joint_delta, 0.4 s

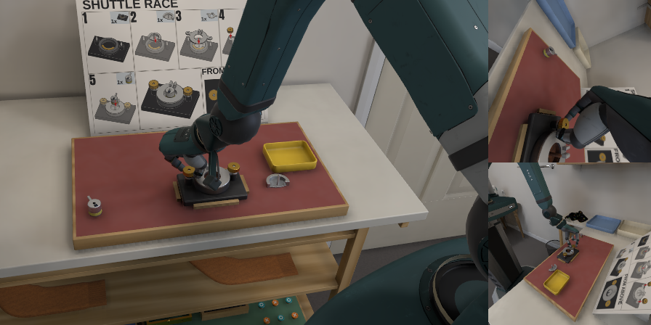R joints -5 48 115 -26 -37, 613 43 78, 24 -35 -91, 83 56 0, 10, tips 16 28 124, 15 62 126, 7 45 63. Torso joints 716. Base. Camera -46 398 689, 63 -47 -62, -53 -84 9

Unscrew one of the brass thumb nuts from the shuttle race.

R501500499500501513t499491500i500511499m500499504 B500500500
